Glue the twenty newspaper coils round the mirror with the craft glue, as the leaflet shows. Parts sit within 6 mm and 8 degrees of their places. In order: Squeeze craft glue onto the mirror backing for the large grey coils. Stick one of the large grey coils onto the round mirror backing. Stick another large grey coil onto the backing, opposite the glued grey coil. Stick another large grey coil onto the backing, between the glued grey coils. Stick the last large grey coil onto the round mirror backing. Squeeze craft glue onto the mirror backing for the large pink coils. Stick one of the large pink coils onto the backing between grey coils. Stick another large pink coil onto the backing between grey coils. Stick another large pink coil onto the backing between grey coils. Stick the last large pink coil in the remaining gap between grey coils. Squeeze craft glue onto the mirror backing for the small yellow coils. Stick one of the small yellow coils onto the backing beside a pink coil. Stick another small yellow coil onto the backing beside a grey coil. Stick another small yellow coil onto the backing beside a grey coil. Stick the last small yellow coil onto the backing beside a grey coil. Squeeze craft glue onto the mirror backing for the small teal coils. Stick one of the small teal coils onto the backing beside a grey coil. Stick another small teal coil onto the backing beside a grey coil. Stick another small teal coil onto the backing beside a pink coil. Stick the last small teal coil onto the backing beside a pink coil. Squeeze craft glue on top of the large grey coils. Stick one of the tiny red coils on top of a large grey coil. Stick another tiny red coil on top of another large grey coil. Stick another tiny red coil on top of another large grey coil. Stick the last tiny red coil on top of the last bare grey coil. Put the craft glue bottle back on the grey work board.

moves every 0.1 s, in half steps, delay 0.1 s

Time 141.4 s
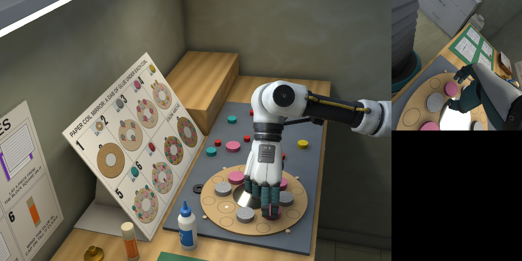C532 R532657425501600503476503403049t515515624i524581626m507578625r490541565l479539559e611615431

R481482585500538500500t500498500i500501500m500503500r500499501
R477484590500542500500
R476488591500544500500t500498500
R478490590500544500500
R481496589502544501500
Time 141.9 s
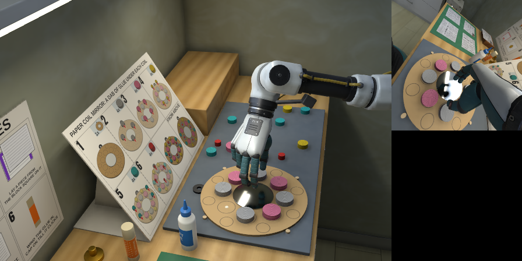C532 R527654446502600502445503416052t515514624i524580626m507581625r490540566l479539559e613608447

R480498587502544501500
R479500588502544501500
R479500588501544503500
R481502589501544503500
R479502588502544501500
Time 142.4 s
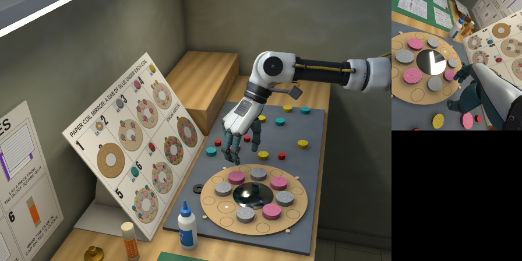C532 R521654470503600501417503445052t515513624i524581626m507581625r490540566l479539559e613600457

R480506587500542500500
R482510581500540500500
R487518568502532501500
R490526550502520501500
R494530526
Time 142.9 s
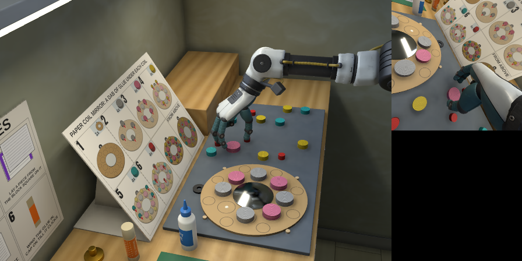C532 R517658489503600500404503471052t515513624i524581626m507581625r490540566l479539559e606597458

R497528507
R498518499
R500508496
hold
hold
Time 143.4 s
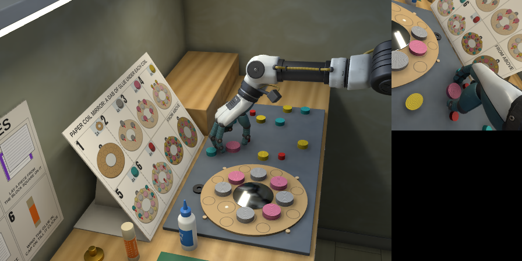C532 R516663490503600500404503472052t515513624i524581626m507581625r490540566l479539559e603597457

Rt500505500i500495500m500495500
hold
Rt500505500i500495500m500495500
Rt500504500i500494500m500495500
Rt500504500i500494500m500495500
Rt500504500i500494500m500495500
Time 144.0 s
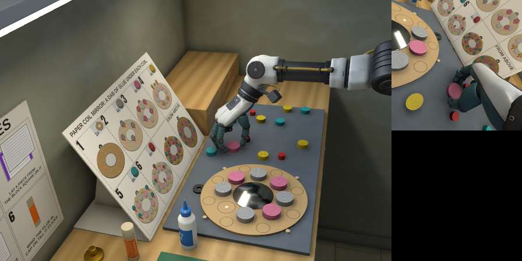C532 R516663490503600500404503472039t515519624i524573626m507574625r490540566l479539559e603597457

Rt500504500i500494500m500494500
R503496499t500501500i500498500m500499500
Rt500506499i499497499m500498499r500500499
Rt501511498i499496499m500496498r500500497l500500497
Rt501513497i499495498m500495498l501500497
Rr500500497
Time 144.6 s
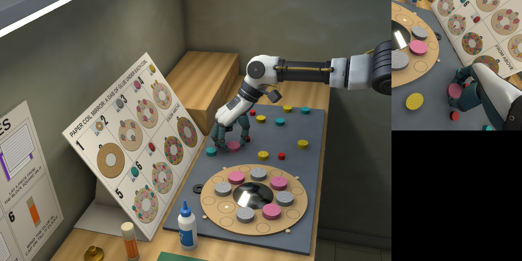C532 R516663490503600500404503472035t515521625i524569626m507571626r490540565l479539559e603597457

Rt501513497i499493498m499493498r500500497l501501498
Rt501512498l500500498
Rr500500497l500500498
Rm500493498r500500497l500500498
hold
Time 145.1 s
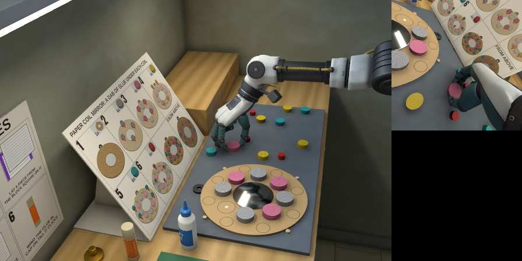C532 R516663490503600500404503472034t515521624i523569625m506571625r490540560l479540555e603597457

Rr500501498l500501498
hold
R501494496
R501486498t500513498i500494499r500501499l500501499
R499476497
R498468489500498500500
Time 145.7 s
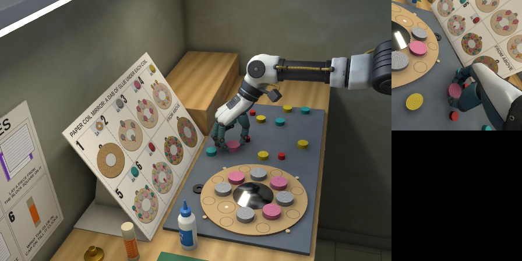C532 R516662490503600501404503472034t515521624i524569625m506570625r490541557l479541552e603597457

R497466475500494500500r499501499
R496472456500484500500
R496480438500474500500
R491486422500466500500
R489488412500462500500
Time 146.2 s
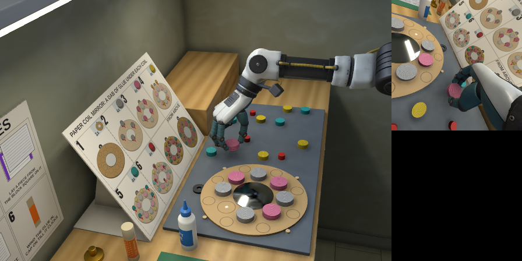C532 R515656481503600501408503460034t514521625i524569625m506571625r490542556l478542551e605598457

R486488407500460500500
R488492408500460500500
R489494406500460500500
R490496404500460500500
R488496401500460500500
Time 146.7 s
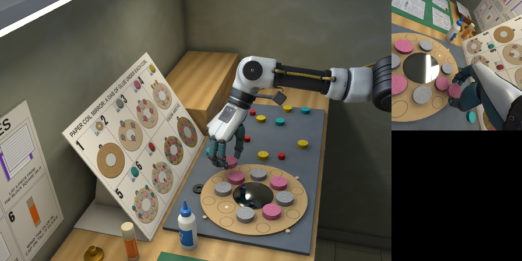C532 R512655459502600503427503432033t514521625i524569625m506571625r490542556l478542551e601603449

R490498402500460500500
R491500407498460499500
R492502414500462500500
R492506424500468500500t502513497i499494499r500501499
R495508434500476500500
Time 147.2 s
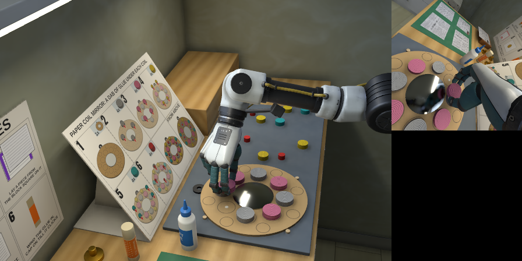C532 R509656436501600503454503411033t515521624i524569625m506571625r490542556l478542551e592607433

R496516454
R498524471
R500524489500500500500
R501518496
R500508500
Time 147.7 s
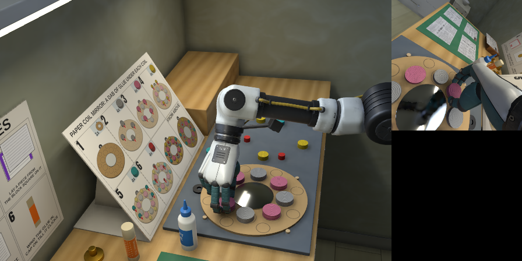C532 R508661429501600503460503409033t515521624i524569626m506571625r490543556l478542551e589608427

R501502498
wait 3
Rt500506499i499497499m500497499
Rt499500500i500499500m500500501
Rt500498500i500502500m500502500
Rt500496500i500505500m500504500
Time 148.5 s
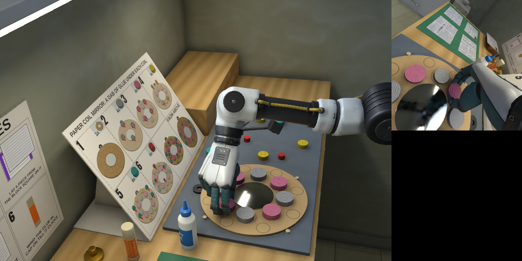C532 R508662429501600503460503409036t515519624i524569626m506571626r490543556l478542551e589608427

Rt500494500i500510500m500507500r500499502l500499502
Ri500510500m500507500r500497503l500499504
Ri500509500m500506500r500498506l500499503
Rt500496500m500504500r500499503l501499505
R503492499r500500502
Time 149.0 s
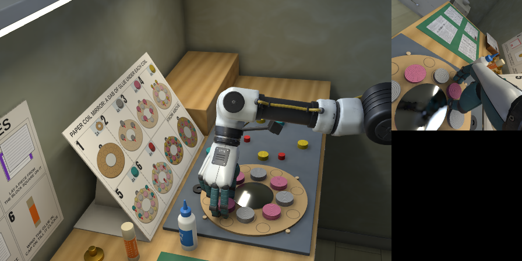C532 R508662429501600503459503409048t515516624i524580625m506579625r490540560l478540555e589608427

R502480501t501496500r500500502l501499504
R502470501498502499500t501502500i500499500m500499500r500500505
R501464498494508500500t501511499i499495500m500496499r500500503l500500501
R499468497488516498500t500509500i499497500m500497500
R494470498482526497500t500499500i500502500m500503500
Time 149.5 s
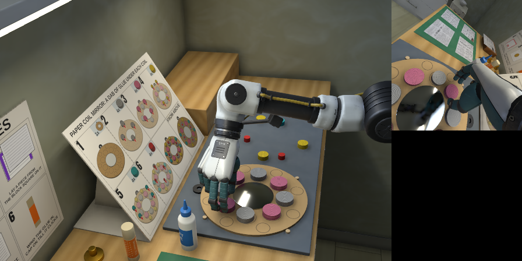C532 R508657429502600500456501410044t515520624i523579625m506578625r490540565l479539559e590608429

R492472499476532495500t500487501i500508500m500509501r500500501
R488474498474532494500t500485500i501509500m500510500l500500501
R486476497472532494500i500506500
R484478492472532494500
R484480492472532494500
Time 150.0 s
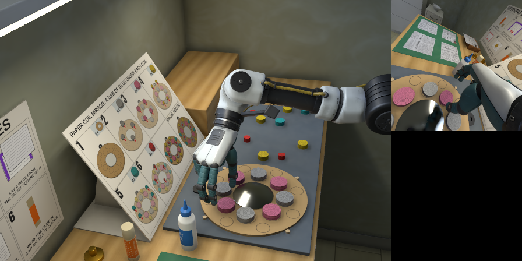C532 R505651428504597477433485428066t515507624i524588625m506588625r490540566l478539560e593607435

R484484492473532492500
R484486492473530492500
R484490492473530492500
R483492489473530492500
R483494489471530491500
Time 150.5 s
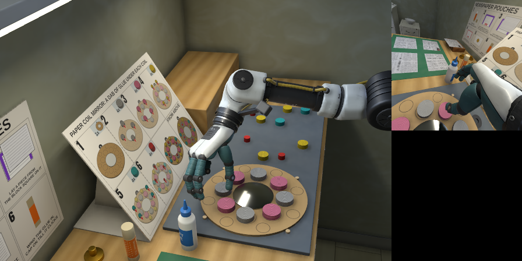C532 R500648426502589455416477452067t515506624i523588625m506588625r490540566l478539560e594606437

R482496487471528491500
R483498487469528490500
R484498485469528490500
R486502486470528489500
R484502485472528489500
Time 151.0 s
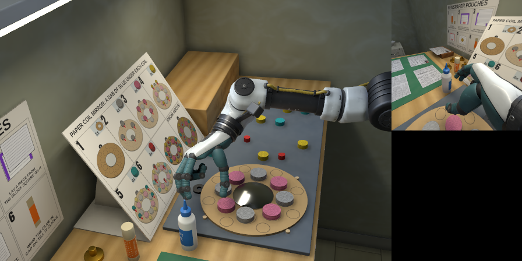C532 R496648423496576436406476477067t515506624i523588625m506588625r490540566l478539560e595607437

R487504484471528491500
R487506484469526490500
R489508483468526488500
R489506483468526488500
R492506482470526489500
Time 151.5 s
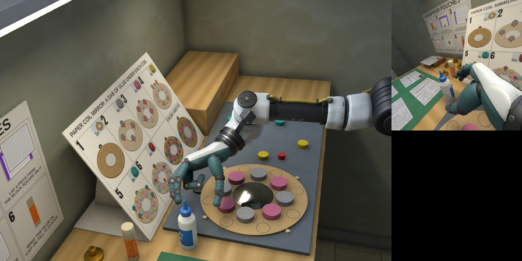C532 R492649419487559420402483504067t515506624i523588625m506588625r490540566l478539560e597609435

R492506482469524490500
R494508481468524490500
R494512481469524490500
R496510481472522489500
R493510478479516492500
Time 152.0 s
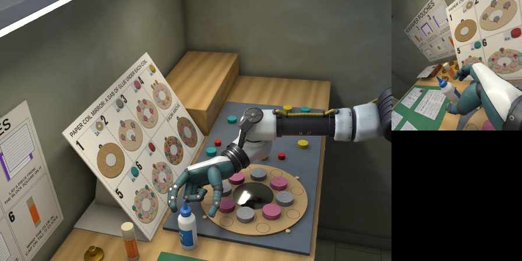C532 R489651414472536411404497529067t515506624i523588625m506588625r490540566l478539560e600612430

R491512469
R488510463
R491506469
R495504479
hold
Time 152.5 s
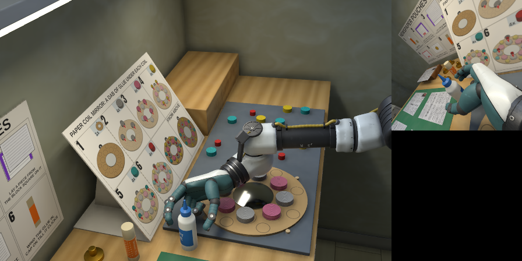C532 R487654407470532410405500532067t515506624i523588625m506588625r490540566l478539560e598613425

hold
hold
Rt500507500i500495500m500495500
hold
R501496496t500507500i500495500m500495500
Rt500505500i500495500m500495500
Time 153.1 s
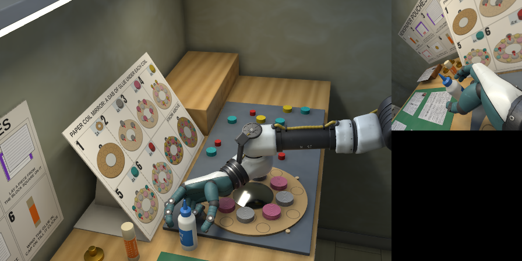C532 R487654407470533410405500532057t515512624i523583625m506584625r490540566l478539560e598613425

Ri500495500m500495500
Rt500504500i500495500m500495500
Ri500495500m500495500
Rt500503500i500495500m500495500
Rt500503500i500495500m500495500
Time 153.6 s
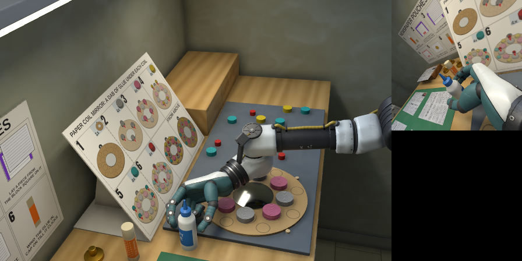C532 R487654407470533410405500532045t515517624i523577625m506577625r490540566l478539560e598613425

Rt500503500i500495500m500495500
Rt500504500i500495500m500495500
Ri500495500m500495500
Rt499504500i500495500m500495500
Rt500499500i500495500m501500500
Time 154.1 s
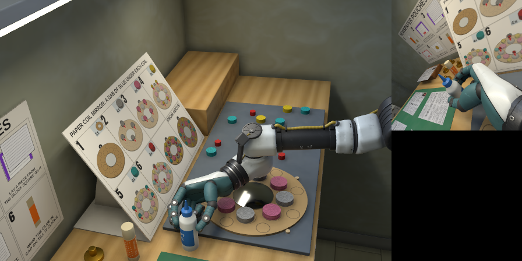C532 R487654407470533410405500532033t515521624i523569625m506570625r490540566l478539560e598613425

Rt500503500i500498500m500498500
Rt501511498i500496498m500495498r500500498l501500498
Rt501519496i499493498m499491497r500500497
Rt501521495i499491497m499491496l501500497
Ri499490498m499490497r500500497
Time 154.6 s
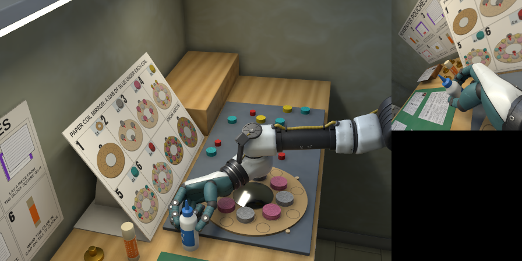C532 R487654407470533410405500532030t515523624i524567625m506568625r490540564l479539558e598613425

Rr500500497l500500497
Rm500490497r500500497
R501494498t502520495r500500497l500500498
R502484501i498490497r500501497l500501498
R501472503502500501500
